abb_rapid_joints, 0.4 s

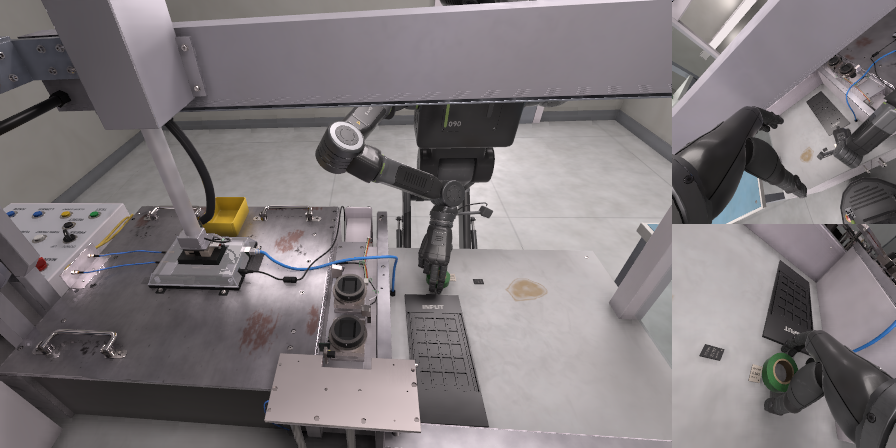R joints 90 27 -121 118 -145 81 -56, 418 -99 771, 0 1 -100, 97 -26 0, 80, tips 15 0 124, 24 94 126, 6 94 125, -10 40 66, -22 39 59. L joints 135 10 -64 99 99 -115 92, 302 -23 1278, 0 0 -100, -100 0 0, 96, tips 15 12 123, 21 -106 124, 4 -106 125, -13 -107 122, -28 -104 102. Torso joints 262. Camera 1096 -268 1488, -78 -11 -62, -9 99 -6
T_ROB_R: MoveAbsJ [89.7,26.6,-121.1,118.2,-144.9,81.2,-56.4], vmax, fine, tool0;
T_ROB_R: g_MoveTo 79.5;
T_ROB_R: Set_thumb [15.2,-0.4,124.1];
T_ROB_R: Set_index [23.6,94.0,125.6];
T_ROB_R: Set_middle [6.0,94.4,125.3];
T_ROB_R: Set_ring [-9.8,40.1,65.7];
T_ROB_R: Set_little [-21.7,39.1,59.3];
T_ROB_L: MoveAbsJ [135.3,10.5,-64.3,99.3,99.4,-115.3,91.9], vmax, fine, tool0;
T_ROB_L: g_MoveTo 96.0;
T_ROB_L: Set_thumb [15.0,12.0,123.1];
T_ROB_L: Set_index [21.1,-105.6,124.2];
T_ROB_L: Set_middle [4.0,-106.2,125.3];
T_ROB_L: Set_ring [-12.6,-106.9,121.5];
T_ROB_L: Set_little [-28.2,-104.3,102.2];
Set_torso [261.7];

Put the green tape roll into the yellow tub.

T_ROB_R: g_MoveTo 61.7;
T_ROB_R: Set_thumb [15.3,9.9,124.2];
T_ROB_R: Set_index [23.6,86.6,125.6];
T_ROB_R: Set_middle [5.9,85.2,125.3];
T_ROB_R: Set_ring [-9.9,40.2,65.6];
T_ROB_R: Set_little [-21.5,39.1,59.2];
